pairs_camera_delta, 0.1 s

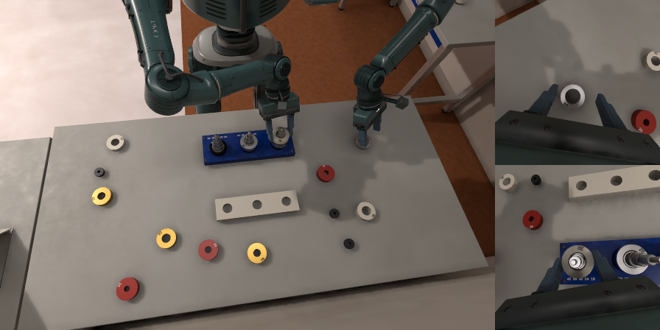R 104 -97 815, 13 77 62, -96 27 -13, 55. L 400 -98 845, 33 66 67, -68 66 -32, 72. Base. Camera 787, 3 -39 -92

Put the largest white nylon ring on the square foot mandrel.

R: position x=+0 y=+2 z=+5 rotation rx=+0.1 ry=+0.0 rz=+0.0 grip=-11 | L: position x=+0 y=+0 z=+0 | base forward=+0 left=+0 turn_left=+0.0
